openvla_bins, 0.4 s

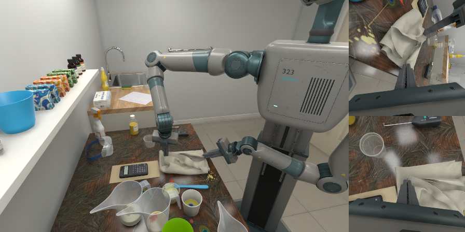R -46 213 1022, 0 73 68, 98 12 -14, 2. L 178 224 1025, -66 32 68, -50 -86 -7, 2. Camera 1508, 0 -89 -46

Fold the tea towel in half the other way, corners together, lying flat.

128 128 131 128 128 128 1 128 127 131 128 128 128 0
